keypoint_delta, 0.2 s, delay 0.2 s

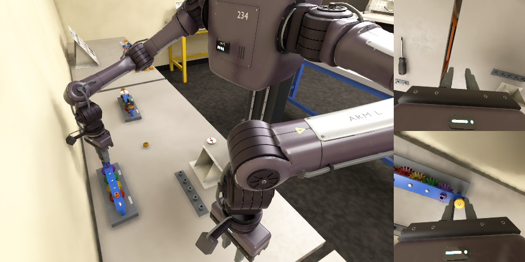R -367 613 639, 0 100 1, -82 -1 57, 23. L 79 488 226, 0 100 0, -60 0 80, 28. Base. Camera 699, 0 60 80, 100 0 0

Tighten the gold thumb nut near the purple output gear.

R500500500477499510519500489 L500500500 B500500500
